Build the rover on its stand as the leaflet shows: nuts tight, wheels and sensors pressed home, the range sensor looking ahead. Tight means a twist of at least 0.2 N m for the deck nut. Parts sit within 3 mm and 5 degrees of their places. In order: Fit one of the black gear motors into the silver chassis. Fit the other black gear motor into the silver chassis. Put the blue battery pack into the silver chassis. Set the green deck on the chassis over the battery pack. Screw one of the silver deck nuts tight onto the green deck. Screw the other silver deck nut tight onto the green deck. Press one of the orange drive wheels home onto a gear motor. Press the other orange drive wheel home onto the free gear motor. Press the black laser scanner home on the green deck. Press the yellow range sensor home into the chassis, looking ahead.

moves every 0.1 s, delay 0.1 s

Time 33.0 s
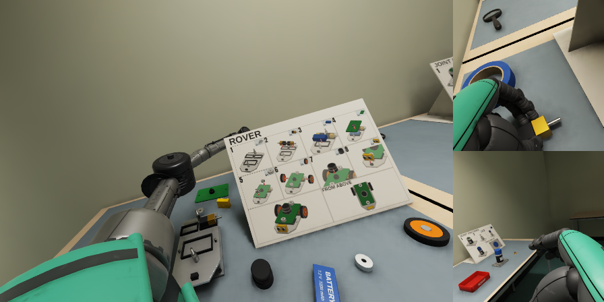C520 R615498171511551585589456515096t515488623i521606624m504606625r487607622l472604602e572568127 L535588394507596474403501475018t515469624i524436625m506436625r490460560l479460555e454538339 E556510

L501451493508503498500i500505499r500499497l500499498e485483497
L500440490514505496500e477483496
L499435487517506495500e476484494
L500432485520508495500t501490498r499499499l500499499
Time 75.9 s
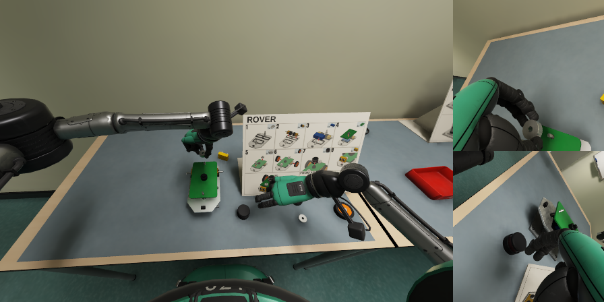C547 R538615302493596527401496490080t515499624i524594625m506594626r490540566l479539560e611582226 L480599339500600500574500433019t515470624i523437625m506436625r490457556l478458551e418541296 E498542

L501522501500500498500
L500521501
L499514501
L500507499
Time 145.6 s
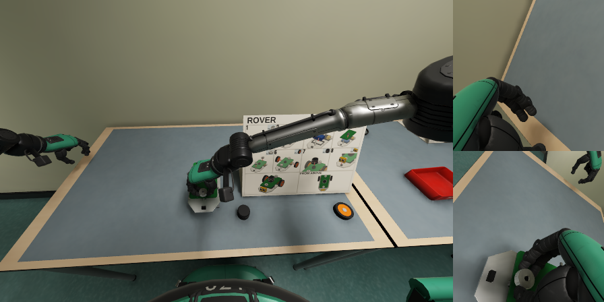C547 R482611310501600499402501520019t516531624i524565625m506564625r490541557l479541551e581526300 L348619351473596512459500409037t515479624i523428625m507428625r490460566l478461559e376541252 E498542

R501500502501534500500t499506498i499496499m500496499r500501499
R500500502501544499500r500502499
R500499502501553500500t500508498i499495499m500495499e481528506
R500499502501558500500t499510497i499494498m500495498
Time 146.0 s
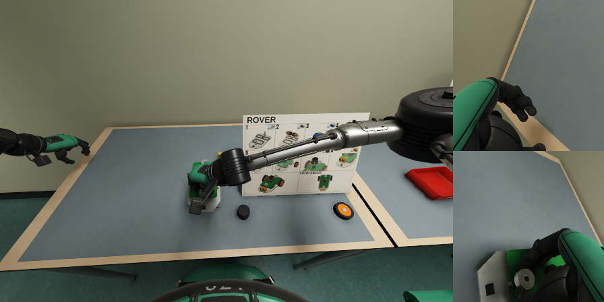C547 R482611310501600499426501568019t515530624i524565625m506564625r490543556l478542551e583537299 L348619351473596512459500409037t515479624i523428625m507428625r490460566l478461559e376541252 E498542

R500499502500559500500e456523510
R500499502500559499500t499512497i499495499
R501499502500559499500t500513497e448524503
R501499501500560499500e448518500
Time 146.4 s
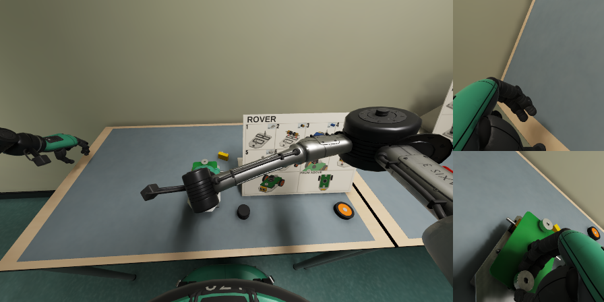C547 R482611310499600499500501600019t514528624i524562625m506562624r490543556l478542551e567548302 L348619351473596512459500409037t515479624i523428625m507428625r490460566l478461559e376541252 E498542

R501500500500559498500e448500500
R501500501499559498500e451486500
R501499501499550498500e464484500
R501499501500529499500
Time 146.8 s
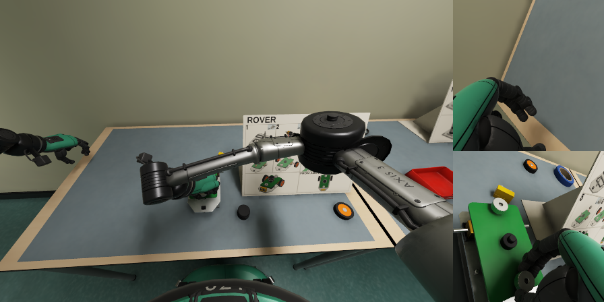C547 R482611310499600500574501567019t513529624i524562625m506563624r490543556l478542551e547550302 L348619351473596512459500409037t515479624i523428625m507428625r490460566l478461559e376541252 E498542

R501499500500510499500t504514496i500498499m500497499
hold
hold
R501500500499499500500t502508498m500498499
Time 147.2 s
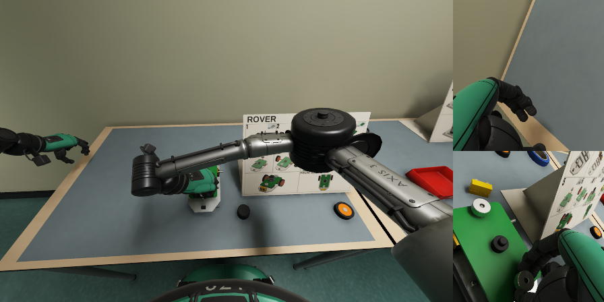C548 R482611310500600501584500554019t514529624i524563625m507563625r490543556l478542551e542548302 L348619351473596512459500409037t515479624i523428625m507428625r490460566l478461559e376541251 E498542

R501500499t499501500i500499500m500499500
R501500499499498500500t499499500i500501500m500501500
R501500499499494500500t499498500m500502500
R500500499500477500500t499498500i500502500m500502500e513497502
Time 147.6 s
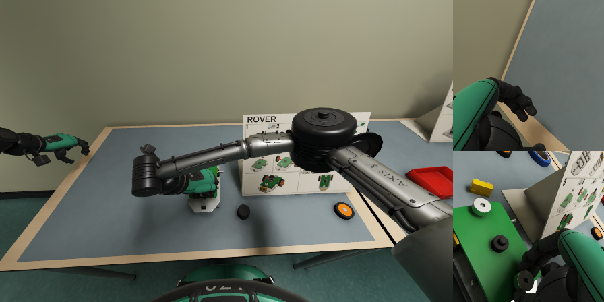C548 R482611309500600500583500556022t513527625i524564625m507564625r490543556l478542551e542548302 L348619351473596512459500409037t515479624i523428625m507428625r490460566l478461559e376541251 E498542

R500500499500457500500t499498500i500503500m500503500
R501500499500445500500i500502500m500502500
R502500500500442500500t501499500i500502500m500502500r500499502l500499501e541471506
R502499500500442501500t502500500r500498506l500498505
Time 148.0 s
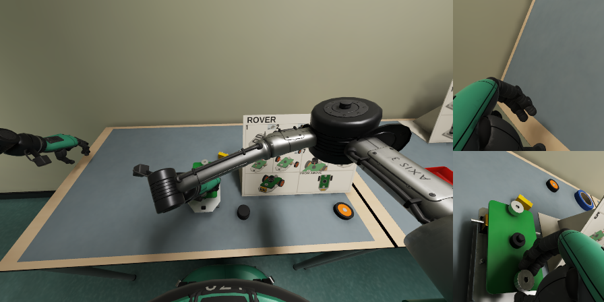C547 R482611309500600500536500593027t513525624i524566625m507567625r490543556l478542551e551544304 L348619351473596512459500409037t515479624i523428625m507428625r490460566l478461559e376541252 E498542

R501499500500441501500r500498504l500499504e547473497
R501499500500441500500i499501501r500497504l500499503
R501499500500441500500r500498504l501498503e546477490
R502500499499441501500e537474489
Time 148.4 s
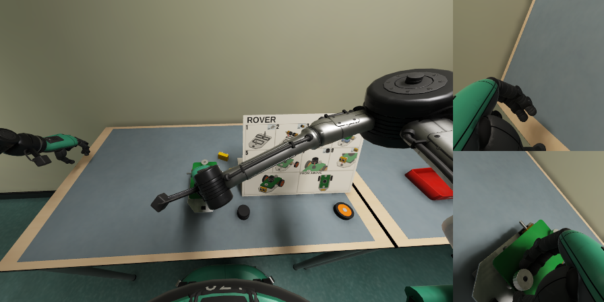C547 R482611309501600500455500589028t514525624i524568625m507568625r490540562l478540555e569533303 L348619351473596512459500409037t515479624i523428625m507428625r490460566l478461559e376541252 E498542

R501500500499443501500l501499502
R501499501499458502500r500501502
R500499501499473502500l500501501
R500499500499481501500i501499499e487476498
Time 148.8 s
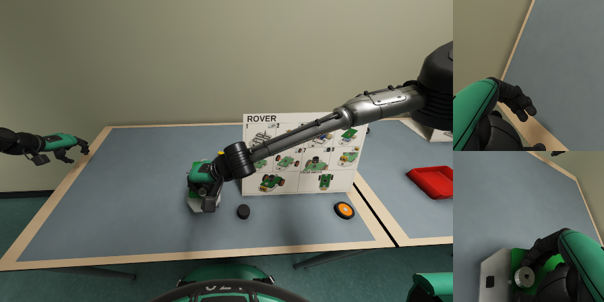C548 R483610309501600500409500540029t514525624i523569626m507568625r490540565l479538558e579521299 L348618351473596512459500409037t515479624i523428625m507428625r490460566l478461559e376541251 E498542

R500499500499483500500i501498499l500501501
R501499500500483500500e477469497
R500500502500484500500m500500501e485486499
R499499502501482500500i499499500
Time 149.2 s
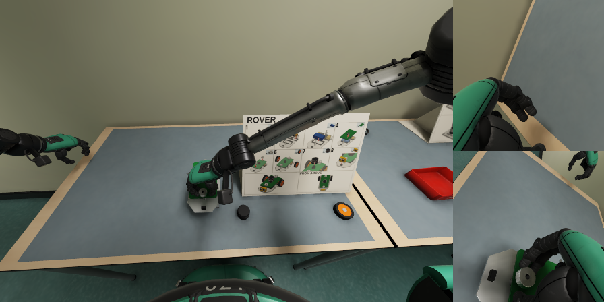C547 R483611309500600500401500516028t515525624i524568625m506568625r490540566l479539559e572511299 L348619351473596512459500409037t515479624i523428625m507428625r490460566l478461559e376541252 E498542

R499499500500477501500
R501500500499471501500e529564504
R502500501500469500500i500501500e519563501
R501500501500464500500
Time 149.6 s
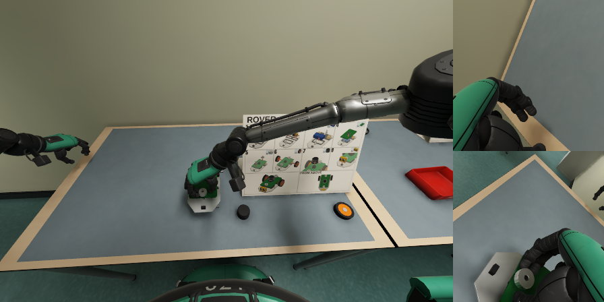C547 R482611310500600500402500482028t515525624i524568625m507568626r490540566l479539559e578525300 L348619351473596512459500409037t515479624i523428625m507428625r490460566l478461559e376541252 E498542

R499499501500454500500
R498500499500444500500m500500499
R499500499500441501500i500498500e453515509
R500500500500441500500i500499500
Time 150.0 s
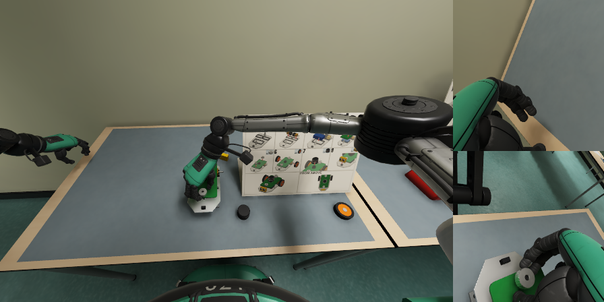C547 R483611310500600500435500424028t515525624i524569625m506568625r490540566l479539559e573542302 L348619351473596512459500409037t515479624i523428625m507428625r490460566l478461559e376541252 E498542

R500500500500441500500e444501505
R499500499501451499500
R499499500501473499500
hold
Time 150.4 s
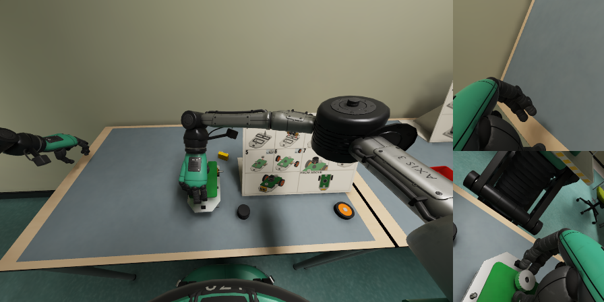C548 R482610309499600499502499400028t515525624i524568625m506569625r490540566l479539559e553544304 L348619351473596512459500409037t515479624i523428625m507428625r490460566l478461559e376541251 E498542

hold
hold
hold
Rt500503500i500498500m500498500
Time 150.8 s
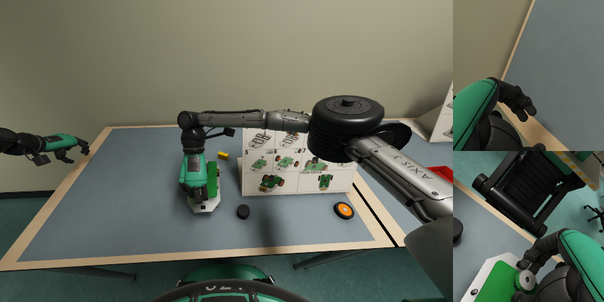C548 R482610310500600500505500400028t515525624i524568625m506569625r490540566l479539559e550543304 L348619351473596512459500409037t515479624i523428625m507428625r490460566l478461559e376541251 E498542

R500500500500501500500t500505500i500495500m500496500
R500500500500502500500t500505500m500496500
R501500500500506500500t500505500i500495500m500495500
R501500500500523500500t501503499i500499499m500499499
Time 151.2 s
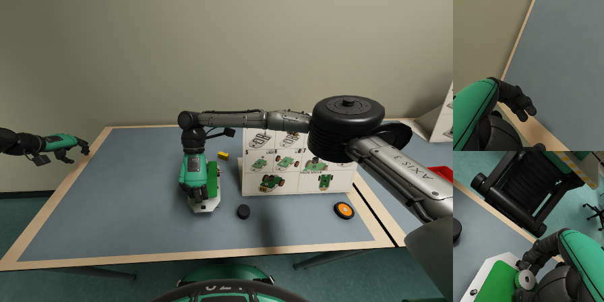C548 R482610310500600500503500400021t515529625i524565626m507566625r490540566l479539559e551543304 L348619351473596512459500409037t515479624i523428625m507428625r490460566l478461559e376541251 E498542

R501500501500542500500t501508497i499497498m500497498r500500498l500500498e540499499
R501500501500554500500t502513496i499495498m499495497r500500497l501500497
R502499501500558500500t502511497r500500497e554492493
R502499500500560500500i499493498m500493498r500500497l501501497
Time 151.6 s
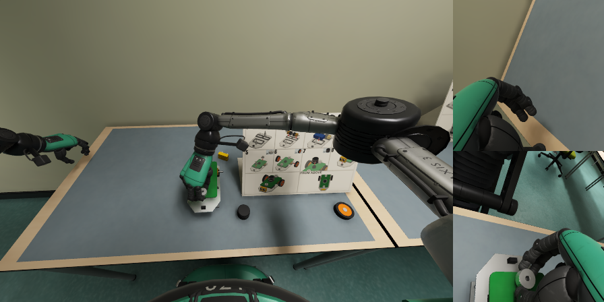C547 R482611310501600500446500416019t515531624i524565625m506566625r490540563l479539557e564544303 L348619351473596512459500409037t515479624i523428625m507428625r490460566l478461559e376541251 E498542

R501499500500558500500r500500497e543477490
R501499500500548501500m500493498r500500497l500500498e526468493
R501499501501538501500r500500497l500500498
R501500501501532500500
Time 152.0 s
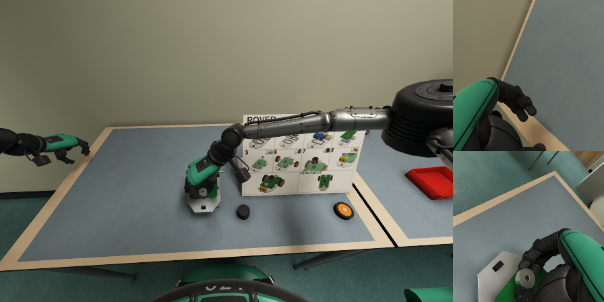C547 R483611309501600500403501474019t515532624i524565625m507566625r490540560l479540554e580535300 L348619351473596512459500409037t515479624i523428625m507428625r490460566l478461559e376541252 E498542

R501500501500530500500
R502500500500528500500t500509497r500501498l500501498e498476498
R502500500500527500500e506500498
R501500500500527500500e514523498
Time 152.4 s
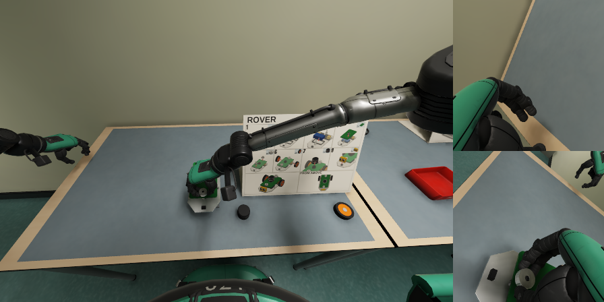C547 R483611309501600500401501515019t516532624i524565625m506566625r490541557l479541552e580523300 L348619351473596512459500409037t515479624i523428625m507428625r490460566l478461559e376541252 E498542

R501499501500528500500r499501499l500501499
R501500500501536500500
R501500500501546499500e492528504
R500499501501555500500t500509498r500502499
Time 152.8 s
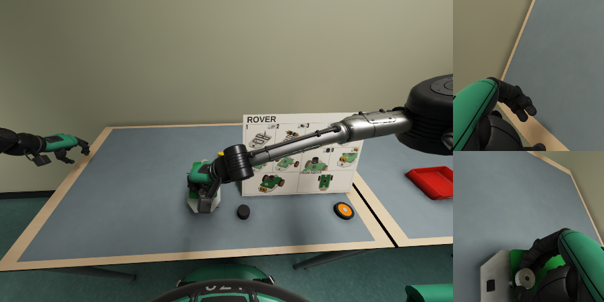C547 R482611309500600499418501557019t515532623i524565625m506566625r490541556l478542551e583533299 L348619351473596512459500409037t515479624i523428625m507428625r490460566l478461559e376541252 E498542

R500499501501558500500e463524510
R500499501501559499500
R500499501500559499500e448523506
R500499500500559499500
